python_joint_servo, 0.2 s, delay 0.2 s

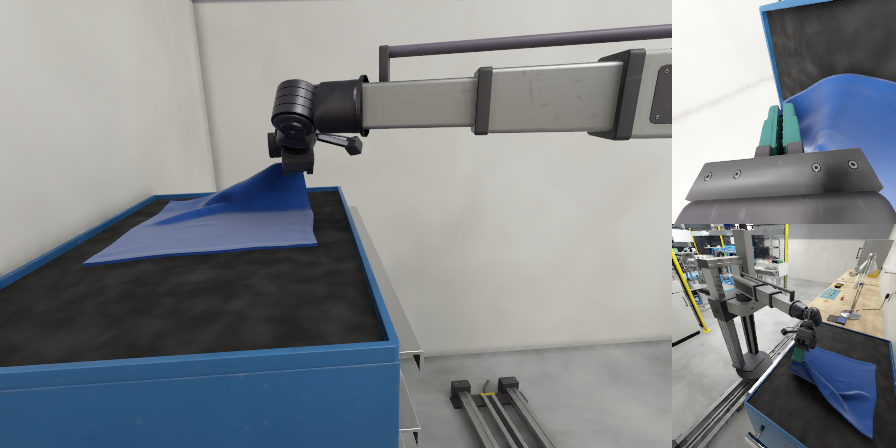R joints 19 129 127 -55 -70 -13, 684 -366 1058, 7 -84 -54, -4 54 -84, 4. Torso joints 687. Base. Camera 651 382 1156, -5 -96 -29, -100 6 -4
arm.servo_j([0.330, 0.129, 0.127, -0.959, -1.224, -0.231])
arm.gripper.move(0.004)
torso.move(0.687)
base.move(0.000, 0.000, 0.000)

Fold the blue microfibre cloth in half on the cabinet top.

arm.servo_j([0.207, 0.114, 0.112, -1.071, -1.312, -0.141])
arm.gripper.move(0.000)
